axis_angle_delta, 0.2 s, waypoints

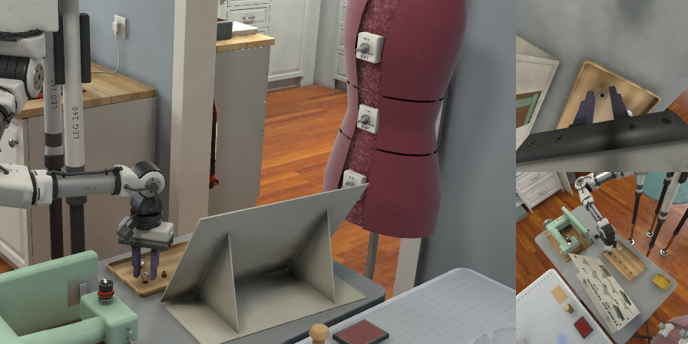R 556 215 31, 0 0 -100, -57 -82 0, 27. Base. Camera 2052 -250 901, -84 41 -37, 41 91 7

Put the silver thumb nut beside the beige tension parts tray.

position: 0.0 0.0 0.2; gripper: 3.2
